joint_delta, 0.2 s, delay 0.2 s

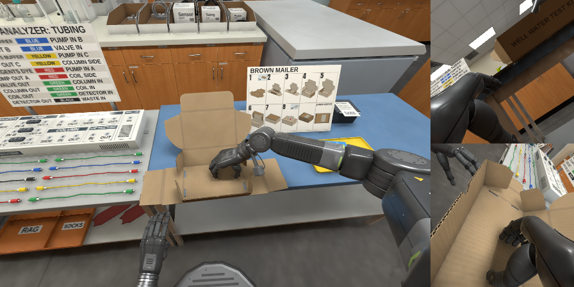R joints 67 37 -87 91 93 -47 -40, 445 -62 817, 1 1 -100, 10 99 1, 60, tips 16 8 124, 21 82 125, 4 83 125, -12 83 122, -27 86 109. L joints -38 3 -8 100 5 32 -7, 285 159 728, 81 -8 -58, -58 6 -82, 96, tips 15 13 123, 22 -106 124, 4 -107 125, -13 -107 121, -28 -104 102. Torso joints 308. Base. Head -3 46. Camera 82 -4 1398, 68 -3 -74, -5 -100 0

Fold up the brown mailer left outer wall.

R486500499491504509482497t499504500i500500500m500500500r500500500l500500500 L566452509438515529461500t500500501i500500500m500500500r500500500 E499500
